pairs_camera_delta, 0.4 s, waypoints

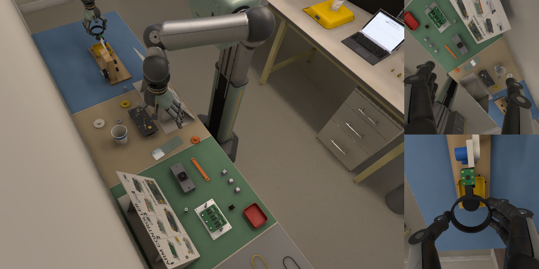R -627 -625 1661, -7 53 85, -84 43 -34, 70, tips 0 -46 145, 23 35 146, 0 42 147, -23 37 147. L -147 -61 968, -8 53 84, -99 -14 -1, 126, tips 0 76 145, 23 -74 147, 0 -74 147, -23 -74 147. Base. Camera 2160, 8 -53 -84

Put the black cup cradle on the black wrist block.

R: position x=-1 y=+2 z=+1 rotation rx=-0.5 ry=-0.6 rz=-0.2 grip=-15 thumb thumb_x=+0 thumb_y=+12 thumb_z=-1 index index_x=+0 index_y=-3 index_z=+0 middle middle_x=+0 middle_y=-10 middle_z=-1 ring ring_x=+0 ring_y=-5 ring_z=-1 | L: position x=+0 y=+0 z=+0 rotation rx=+0.1 ry=+0.0 rz=+0.0 | base forward=+0 left=+0 turn_left=+0.0
